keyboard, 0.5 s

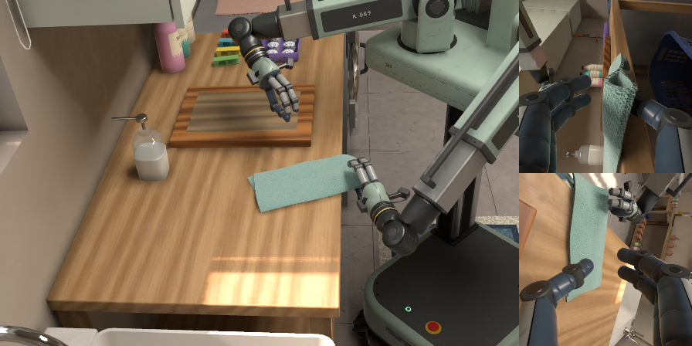R -11 915 1373, 42 56 -71, 28 -83 -49, 27, tips 0 -22 145, 12 21 146, -12 22 146. L 143 1032 1262, -28 0 96, 0 100 0, 32, tips 0 25 145, 12 -24 146, -12 -24 146. Camera 1051, -6 62 78, 100 9 0

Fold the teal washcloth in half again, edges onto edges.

L> a2 w6 k1 z4
